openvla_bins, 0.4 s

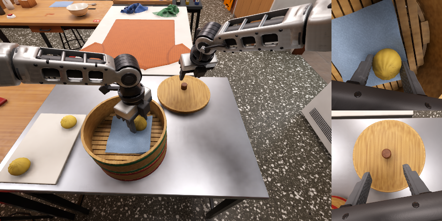R 95 -134 611, -9 24 97, 98 -17 13, 60. L -90 41 532, 0 64 77, 52 -66 55, 50. Base. Head 2 50. Camera 1323, 0 -64 -77

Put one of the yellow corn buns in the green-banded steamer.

128 128 128 128 128 128 140 128 128 128 128 128 128 163 128 128 128 128 128
